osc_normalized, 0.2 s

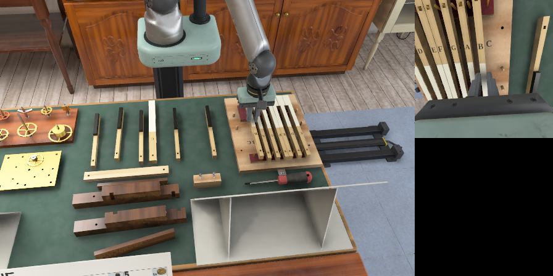R 481 266 64, 0 0 -100, 0 -100 0, 12. Base. Camera 1243 6 891, -64 9 -76, 12 99 2

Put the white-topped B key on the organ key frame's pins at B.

[-0.003, -0.001, -0.031, 0.000, 0.000, 0.000, 1.00, 0.000, 0.000, 0.000]
